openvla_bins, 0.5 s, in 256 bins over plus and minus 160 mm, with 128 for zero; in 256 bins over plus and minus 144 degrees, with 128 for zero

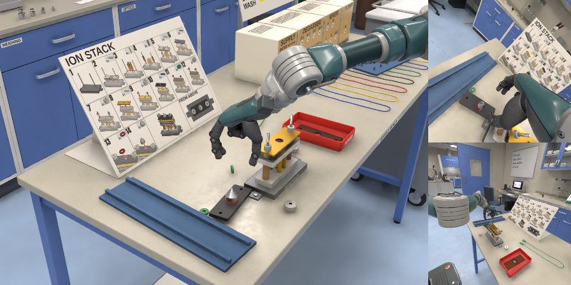R 45 26 981, -1 86 50, -89 -23 39, 56, tips 15 11 124, 24 82 125, 6 82 125, -10 40 66, -22 39 59. Base. Camera 636, 0 -87 -50

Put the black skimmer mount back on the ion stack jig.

128 143 137 128 128 128 148 128 128 128 128 128 128 128 128 128 128 128 128 128 128 128 128 128 128
